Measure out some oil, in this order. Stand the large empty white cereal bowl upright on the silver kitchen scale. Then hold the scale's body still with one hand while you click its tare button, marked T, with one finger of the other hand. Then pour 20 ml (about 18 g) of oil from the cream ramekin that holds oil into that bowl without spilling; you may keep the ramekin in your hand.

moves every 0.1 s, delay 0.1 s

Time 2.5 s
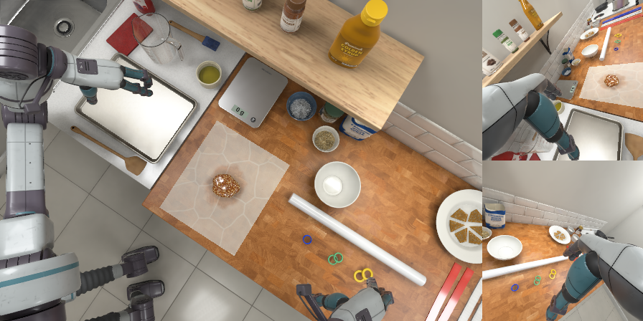C582 R555690198500600500598500520119t521486652i530630654m506630655e499716118 L418693319500600500402500480119t521514652i530370654m506370654e331732321

hold
R500501501t500503501i500497501m500496500
R500501502t500507501i500493501m500493500e501496496
R499503505500500499500t500510501i500490501m500490500e501496493
R499506507500500498500t500511500i500490500m500489500e500500494
R499509511501501497500t500510500i500490500m500489500e500501494
R499512514501501496500t500510500i500490500m500489500e501498491
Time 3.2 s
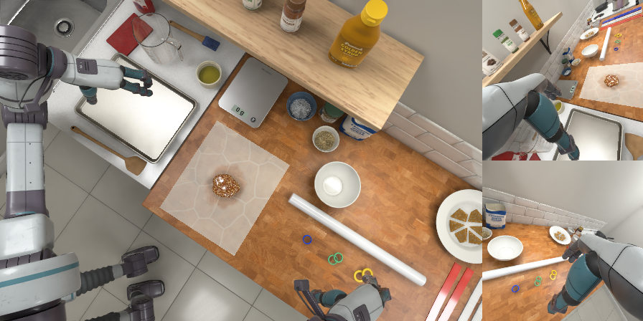C582 R554691200501600500598499520102t522497653i530618655m506620654e499715117 L418692319500600500402500480119t521514652i530370654m506370654e331732321

R499514516501501496500t500510500i500490500m500490500e501497490
R499516519501500496500t500511500i500490500m500489500e501496493
R499518522501500495500t500511500i500490500m500489500e501494493
R499521523502501494500t500511500i500489500m500489500e501492491
R498521524502501494500t500510500i500489500m500489500e501488492
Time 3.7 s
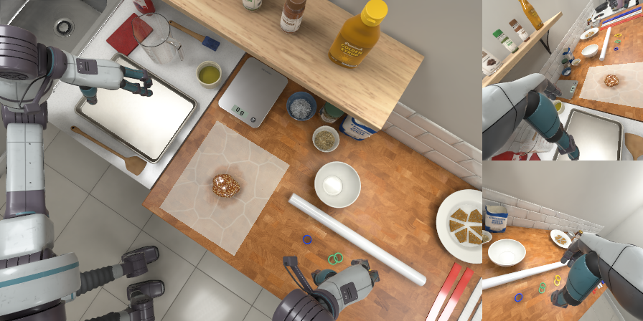C582 R554699210509600501598491519069t521513653i530602655m506602655e500713113 L418693319500600500402500480119t521514652i530370654m506370654e331732321

R497522524502501494500t500509500i500495500m500495500e501486495
R498522524502501494500t500507500i500495500m500495500e500493499 L500500500
R498521525502500494500t500502500i500496500m500496500e499504506
R498522526501500494500t500498500i500498500m500499500e499510513
R498523526501501494500t500506499i500494499m500498499e499511516
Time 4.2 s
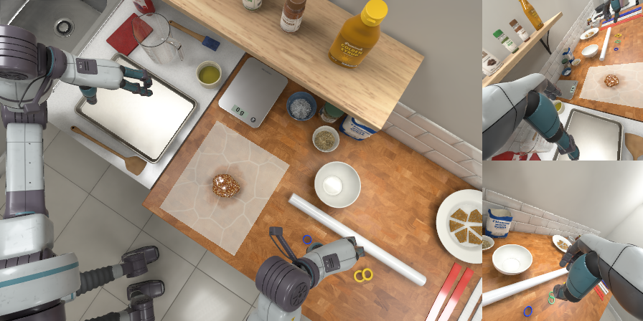C582 R554711223521598503596479517045t521525653i530591655m506591655e500709112 L418692319500600500402500480119t521514652i530370654m506370654e331732321

R498522525501501494500t500501500i500499500m500499500
R498520524502501493500t500503500i500498500
R498521524502501493500t500499500i500502500
R498521524501501493500
R498522526501501494500
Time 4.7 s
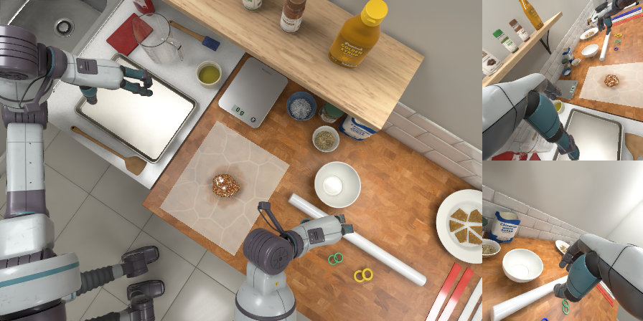C582 R553722237532595504594468514041t521527653i530588655m506589654e499715121 L418692319500600500402500480119t521514652i530370654m506370654e331732321

R498522526501501494500e496508518
R497522526501500494500
R497521525501500493500
R498521523501501494500
R499520522501501494500
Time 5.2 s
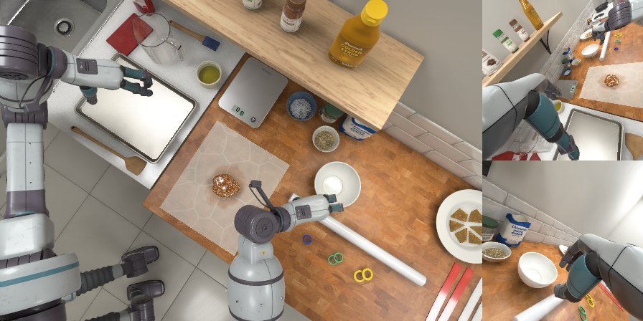C582 R552734251543590505589457512042t521527653i530589654m506589654e496721131 L418692319500600500402500480119t521514652i530370654m506370654e331732321

R499519520501501495500e494508515
R499516517501500495500e496501512
R499511513501500496500e498493509
R499509510501500497500e499491508
R499506508501500498500e500490506
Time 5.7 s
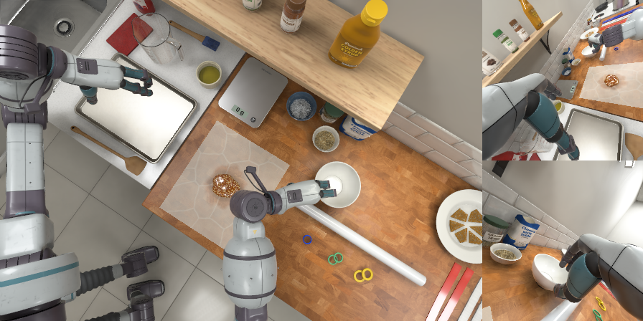C582 R552743261551586506585449511042t521527653i530589654m506589654e494723139 L418693320500600500402500480119t521514652i530370654m506370654e331732321

R499505506500500499500e500491505
R500502503e500493503
R500500501500500500500
hold
hold
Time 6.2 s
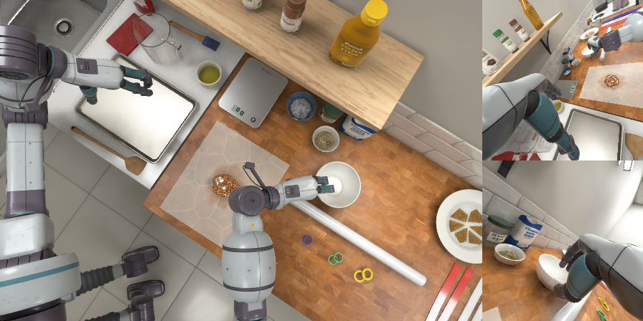C582 R552745263553585506584447510042t521527653i530589654m506589654e493719141 L418693320500600500402500480119t521514652i530370654m506370654e331732321

hold
R500501500
R501502500
R501503500
R501505500
R501506500
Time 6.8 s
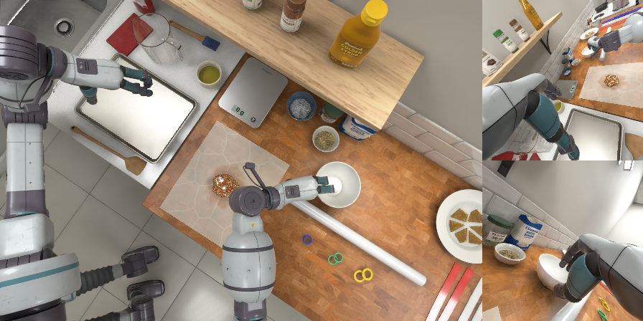C582 R552746263553585506584447510042t521527653i530589654m506589654e493719141 L418693319500600500402500480119t521514652i530370654m506370654e331732321

R502506500
R502505499
R502505499
R502505500
R502506500
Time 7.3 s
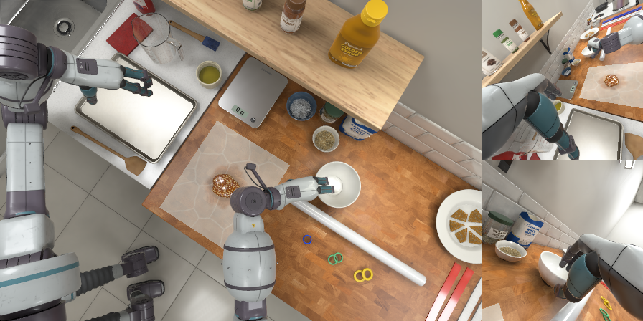C582 R553749263553585506584447510042t521527653i530589654m506589654e493721141 L418692319500600500402500480119t521514652i530370654m506370654e331732321

R501506500
R502505500
R502505500
R501505500
R501506500
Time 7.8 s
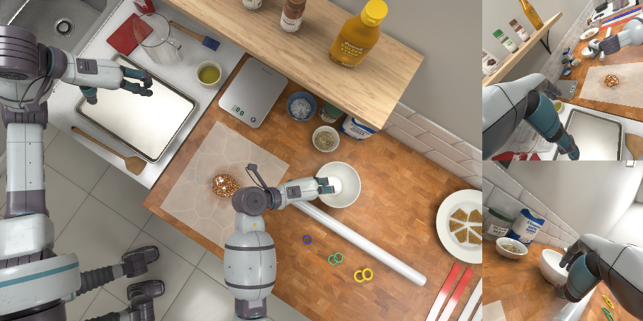C582 R554752263553585506584447510042t521527653i530589654m506589654e493723141 L418693320500600500402500480119t521514652i530370654m506370654e331732321

R501506501
R501506500
R501506500e500500500
R501506500
R501506500
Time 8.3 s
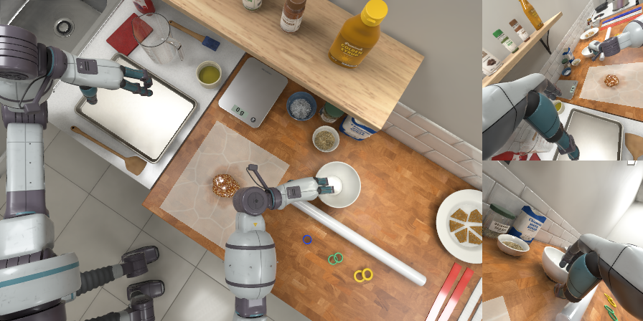C582 R555755263553585506584447510042t521527653i530589654m506589654e493724141 L418692320500600500402500480119t521514652i530370654m506370654e331732321

R502506500
R502505500
R501504500
R501503500
hold
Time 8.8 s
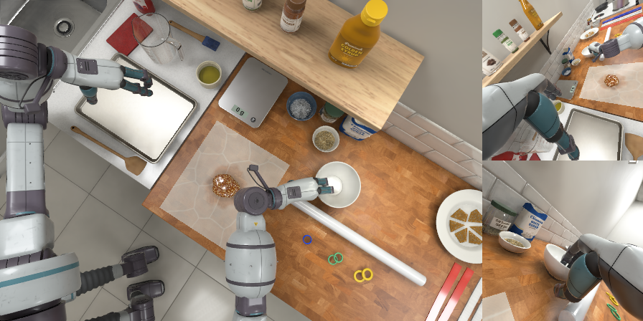C582 R555758263553585506584447510042t521527653i530589654m506589654e492726142 L418693320500600500402500480119t521514652i530370654m506370654e331732321

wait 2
Rt500503500i500497500m500497500
Rt500504500i500495500m500495500
Rm500495500
Rt500503500i500495500m500495500
Rt500503500i500495500m500495500
Rt500503500i500495500m500495500
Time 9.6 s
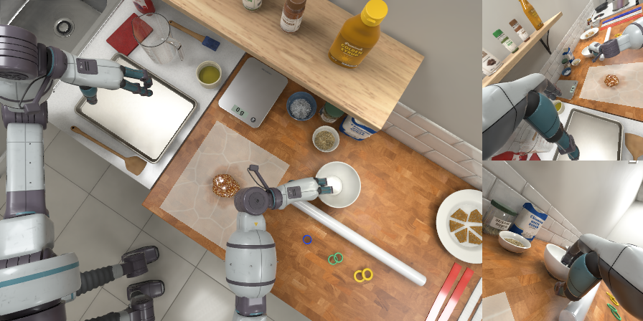C582 R555758263553585506584447510033t522531653i530584655m506583654e492726142 L418693320500600500402500480119t521514652i530370654m506370654e331732321

Rt500503500i500495500m500495500
Rt500503500i500495500m500495500
Rt500503500i500495500m500495500
Rt500504500i500495500m500495500
Rt499504500i500495500m500495500
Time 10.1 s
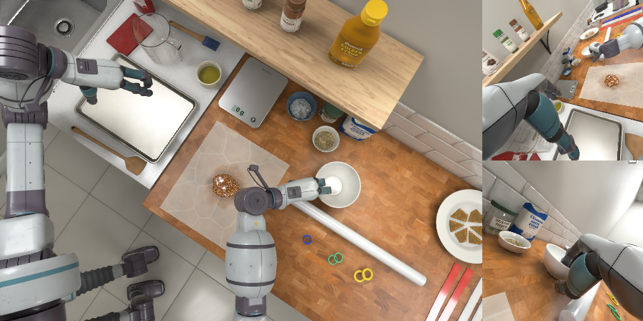C582 R556758263553585506584447510020t522535653i530576655m506575655e492726142 L418693320500600500402500480119t521514652i530370654m506370654e331732321

Rt499504500i500495500m500500499
Rt500504500i500499500m500501499
Rt500504500
Rt500504500
Rt500504500
Rt500504500
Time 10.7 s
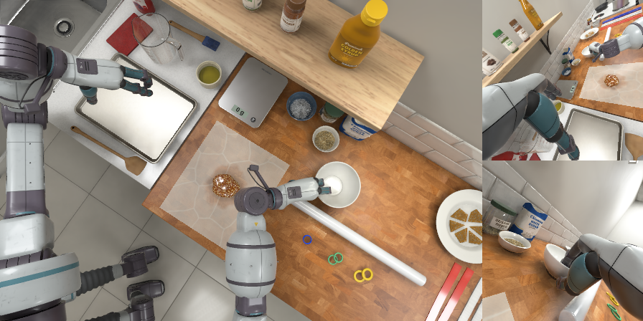C582 R556758263553585506584447510011t521543653i530573655m506575654e492726142 L418693320500600500402500480119t521514652i530370654m506370654e331732321

Rt500504500
Rt500504500
Rt500502500
Rt501510497i500491497m500497499
Rt502521492i500483494m500493497
Rt504530487i499478491m500490496
hold
Rt503528487i499479491m501491496
hold
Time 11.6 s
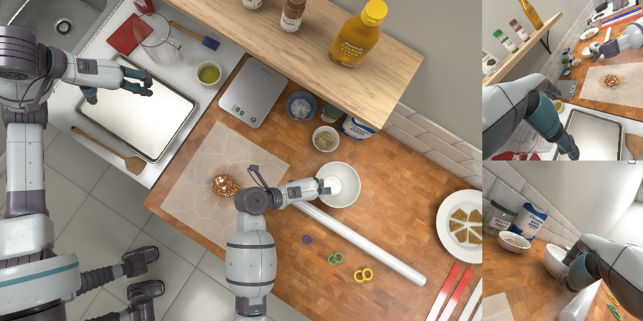C582 R556758263553585506584447510002t522549652i529570654m505573653e492726142 L418693320500600500402500480119t521514652i530370654m506370654e331732321

hold
R500498500
R500496500
R500493500
R500490499
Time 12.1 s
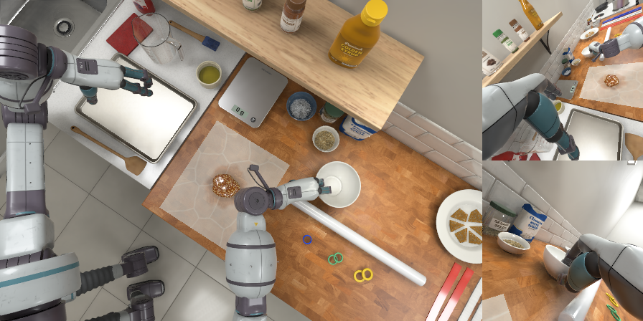C582 R556757263553585506584447510001t522550652i529570654m506573653e492726142 L418693320500600500402500480119t521514652i530370654m506370654e331732321

R500487499
R500486500e501490500
R499485500e501489501
R498484500e501490501
R498483501
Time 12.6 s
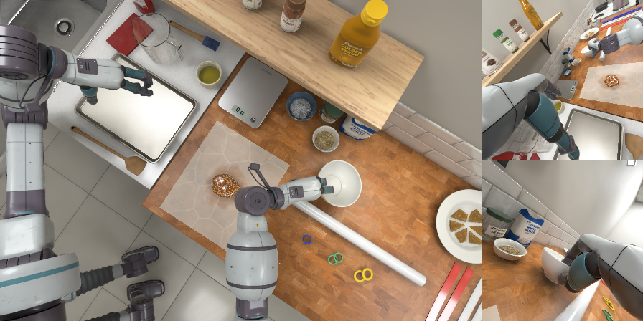C582 R556750263552585506585448510001t522551652i529570654m506573654e493722141 L418693320500600500402500480119t521514652i530370654m506370654e331732321

R498483501
R498484502
R497485502
R496485503e500488502
R496487502t503525489m500489495e501483502
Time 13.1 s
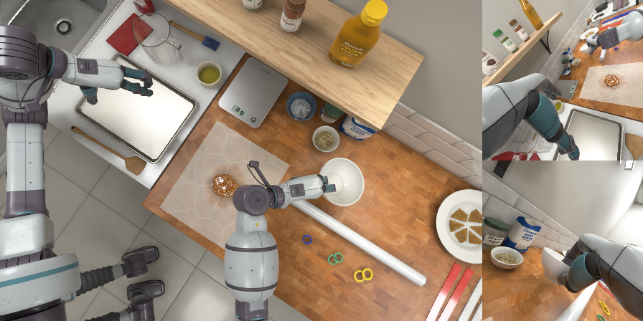C582 R555742264552585506585448510001t522551652i529570654m506573654e493718142 L418693320500600500402500480119t521514652i530370654m506370654e331732321

R496490502e501482501
R497495501500500499500e500488500
R499496500e500492500
hold
hold
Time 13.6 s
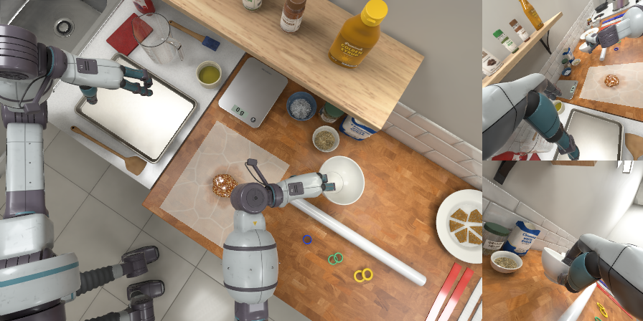C582 R553739265553585506584447510001t521551652i529570654m506573654e493711143 L418692320500600500402500480119t521514652i530370654m506370654e331732321

hold
hold
hold
R499498500
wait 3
R498499501
R496499502501499499500
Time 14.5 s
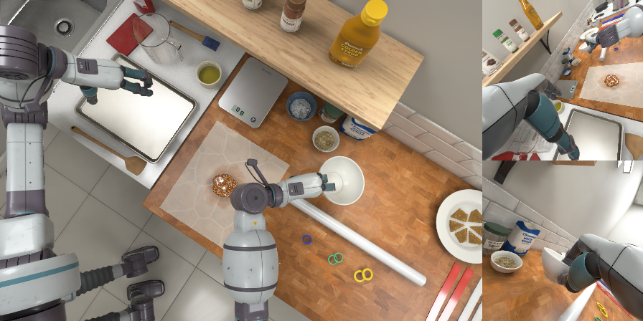C582 R553739265552585506584447510001t521551652i529570654m506573654e493711143 L418693320500600500402500480119t521514652i530370654m506370654e331732321

R493499503501498498500
R491498504500497498500
R487498507500496498500
R484498509501495498500
R481499512501494498500
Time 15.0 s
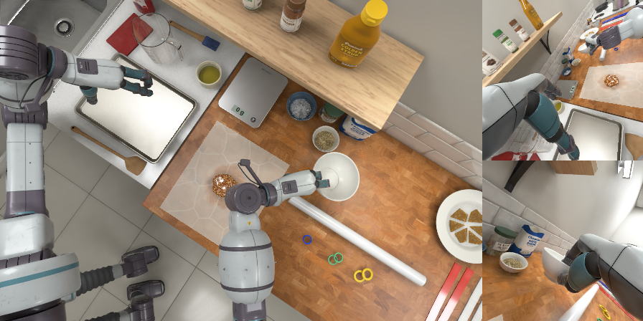C582 R548738268554584509583446514001t521551652i529570654m506573654e493711143 L418693320500600500402500480119t521514652i530370654m506370654e331732321

R480499513500493498500e500498500
R478499516500491498500e500497501
R477498519501491498500e499499502
R476499521501490497500e498502505
R476500521501490497500e498502505
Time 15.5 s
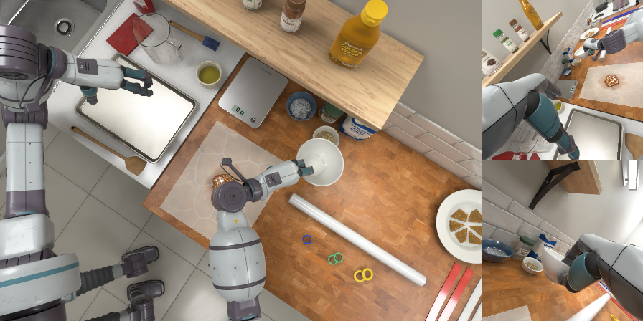C582 R537738277554582518578443526001t521551652i529570654m506573654e493711143 L418692320500600500402500480119t521514652i530370654m506370654e331732321

R477500521501490497500e498501506
R478498521502490497500e499500504
R480497521502490498500e498502506
R480498521501490498500e498501505
R480499523501490497500e497500507
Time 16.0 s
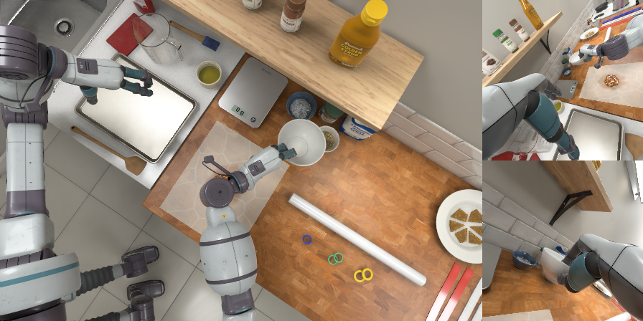C582 R525738289553580529570440539001t521551652i529570654m506573654e492712147 L418692320500600500402500480119t521514652i530370654m506370654e331732321

R481501524502491498500e496503509
R482500525502491498500e495504511
R483501525502491498500e495503511
R482501527502490499500e495502511
R483501528502490499500e494503514
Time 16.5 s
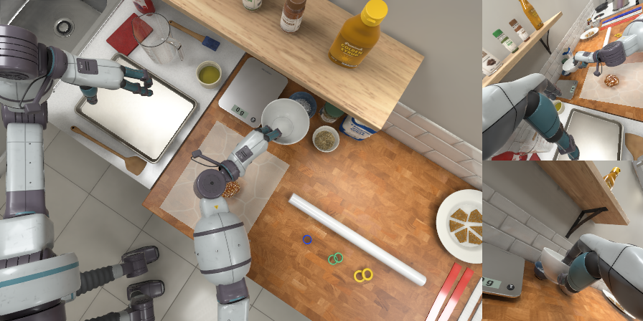C582 R515738303550577539560437549001t521551652i529570654m506573654e489713153 L418693320500600500402500480119t521514652i530370654m506370654e331732321

R483501528502491498500e493503514
R483502527502491498500e492505516
R485502527502490498500e493505513
R487503527502490499500e492506515
R489503527502491499500e491505515
